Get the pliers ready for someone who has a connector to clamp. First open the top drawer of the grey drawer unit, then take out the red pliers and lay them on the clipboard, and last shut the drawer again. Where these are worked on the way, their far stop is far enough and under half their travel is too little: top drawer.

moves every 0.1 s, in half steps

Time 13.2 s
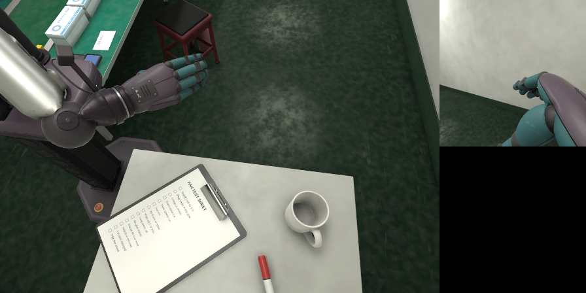C563 R472604349525559577591458503096t515488623i521606624m504606625r487607622l472604602e380538353

R498498500t500501500i500499500m500499500r500499500l500499500
R500506500498506502500t500511501i500488501m500488500r500488500l500491505
R506516498496514504500i500487501l500492504
R512530497494524508500t500515501i500487501m500488500r500489500
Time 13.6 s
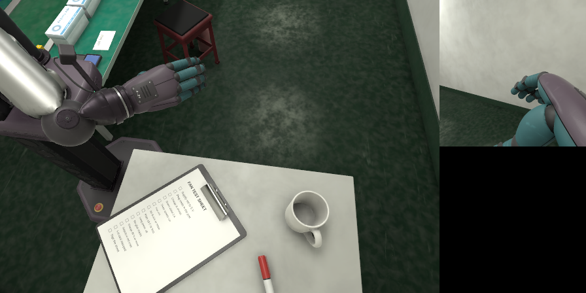C563 R473605349527560575591460499081t515498624i521593625m504595625r487596622l472596607e379537354

R518540495491532515500t500513500i500488500m500488500r500488500l501490504
R522548495489538521500t500513500i500489500m500488500r500488500l500487502
R526552495487540523500t500512500i500490500m500488500r500488500l500487501
R526554495485540525500t500512500i500489500m500488500r500488500l500490500
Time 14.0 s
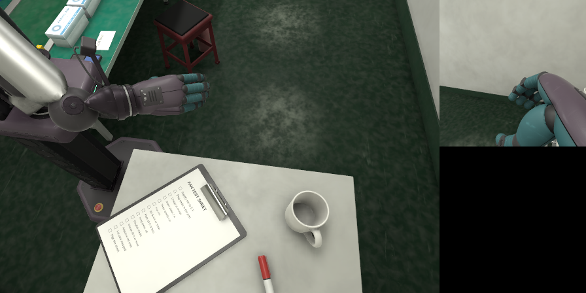C563 R478614348535568565594470482052t515514624i521580626m504581625r488582622l473580609e377536357

R528554494483540527500t500510500i500488500m500488500r500488500l500490499
R528554494481540527500t500509500i500494500m500493500r500493500l500496500
R530554494479540527500t500502500i500495500m500495500r500495500l500496500
R528554494479538525500t500503500m500497500r500497500l500498500
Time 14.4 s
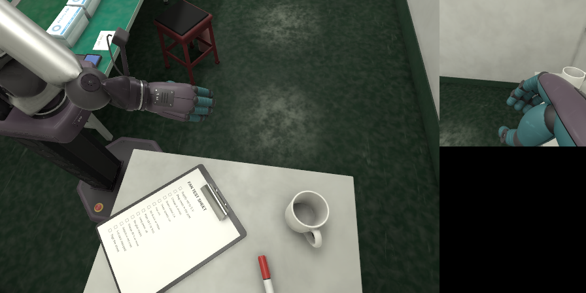C563 R483624346536579549591482463034t515522625i521571626m504571625r488572622l473574609e376536360

R528554494477538525500i500497499m500498499
R530554494475538523500t501509498i500494499m500497499
R532554494475540519500t500501500i500500499m500499500
R530556496473540517500i500501500e541510488
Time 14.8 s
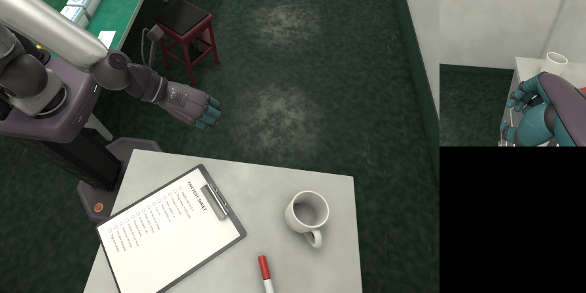C563 R488633345534589530583487446026t515527624i521567625m504569625r488570622l473572609e380536361

R528556496473542514500e551514483
R528552496470542510500
R530550496470542504500
R528550496472542502500
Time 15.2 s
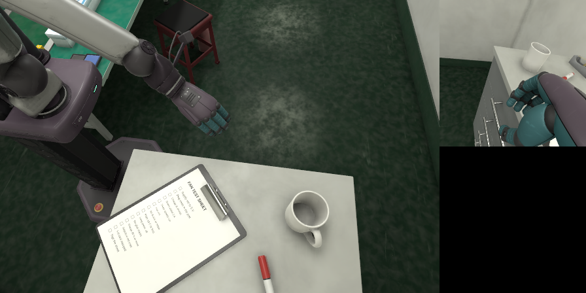C563 R493643343533594507569481430029t515524624i521569625m504569625r488570622l473572609e389539359

R526552497472542500500
R526550497472542498500
R524550497474544495500
R524550497474544493500
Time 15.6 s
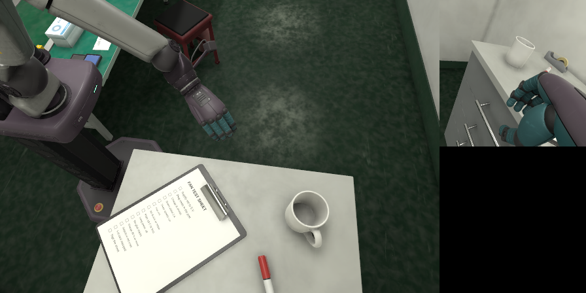C563 R498652342533593484549469419029t515524624i521569625m504569625r488570622l473572609e405546360

R522550497475544491500
R522550497475544491500
R522550497477544489500
R522550495479544489500
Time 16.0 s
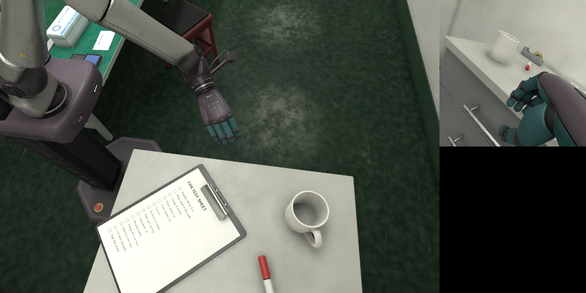C563 R502660341531588464526455414029t515524624i521569625m504569625r488570622l473572609e421557366

R522554493479544487500
R519560489481544485500
R519568485483544483500
R513580475485540485500
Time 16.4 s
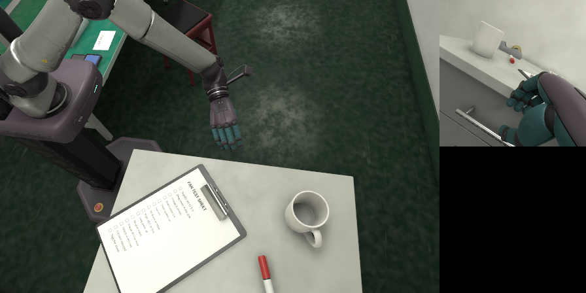C563 R506670338527581447500445416029t515524624i521569625m504569625r488570622l473572609e435573372

R506596462489530487500
R500598456493518490500
R496588458
R494572468
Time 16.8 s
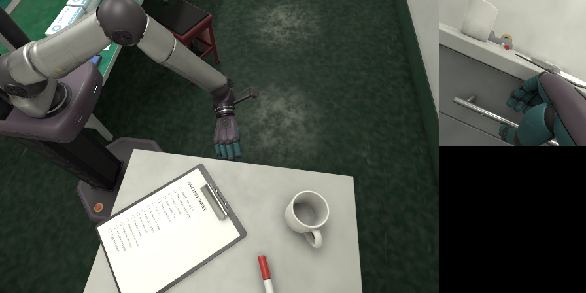C563 R506686332525577441488442419029t515524624i521569625m504569625r488570622l473572609e444590373

R493558476500500498500
R495542484
hold
R498508496
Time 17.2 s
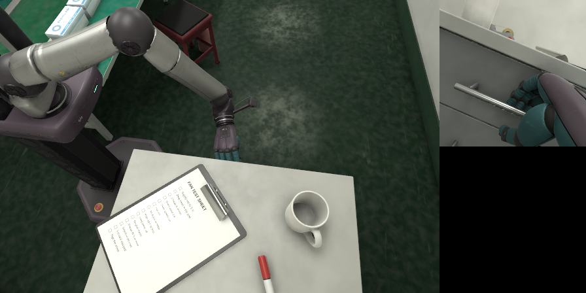C563 R506692329525577441488442419029t515524624i521569625m504569625r488570622l473572609e446596372

hold
hold
hold
hold
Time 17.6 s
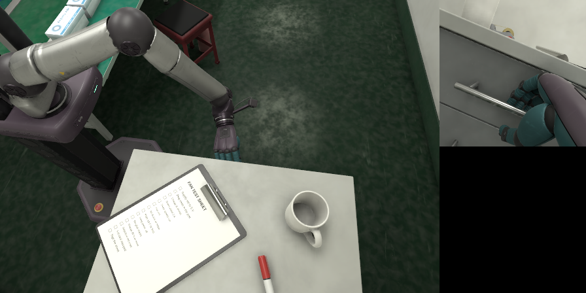C563 R506692329525577441488442419029t515524624i521569625m504569625r488570622l473572609e446596372

R496498498
hold
hold
hold
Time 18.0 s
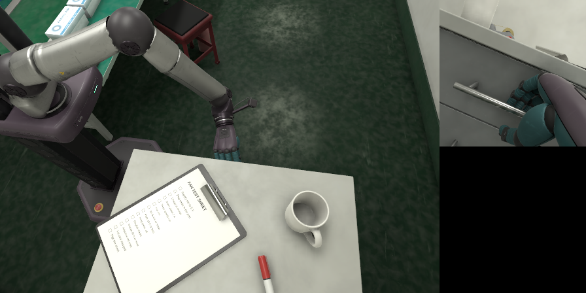C563 R505692329525577441488442419029t515524624i521569625m504569625r488570622l473572609e446596372

Rt500505500i500496500m500495500r500495500l500495500
hold
Rt500505500m500495500r500494500l500495500
Rt500505500i500496500m500495500r500494500l500495500
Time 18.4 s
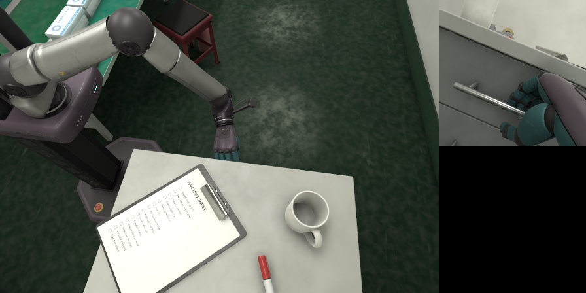C563 R505692329525577441488442419020t515529624i521565625m504564625r488564622l472567609e446596372

Rt500504500m500495500r500494500l500495500
Rt500505500i500496500m500495500r500494500l500495500
Rt500505500i500496500m500495500r500494500l500495500
Rt500505500i500501500m500495500r500494500l500495500
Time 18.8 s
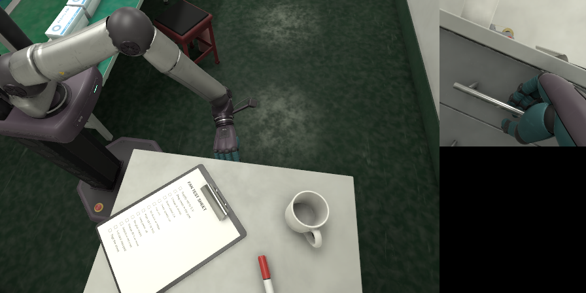C563 R505692329525577441488442419009t515535625i521562625m504557625r487557622l472560609e446596372

Rt500505500m500495500r500494500l500495500
Rt500505500m500495500r500495500l500498500
Rt500505500m500495500l501500500
Rt500501500i500499500m500499500r500501500l501499500
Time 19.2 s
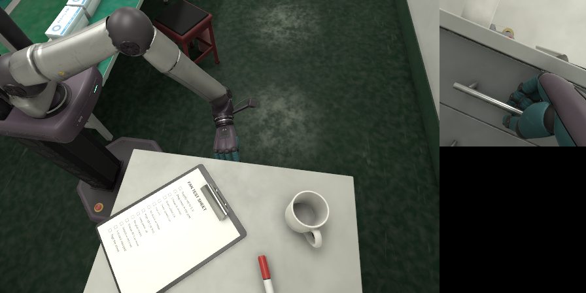C563 R505692329525577441488442419002t515541625i521564625m504552626r487551622l472559610e446596371

Rt500509497i500494499m500497499r500500499
R498498502t502519492i499488497m500495497l500498499
R498498506t503528486i499484495m501492496l500497499
R501498516500500498500m501492496
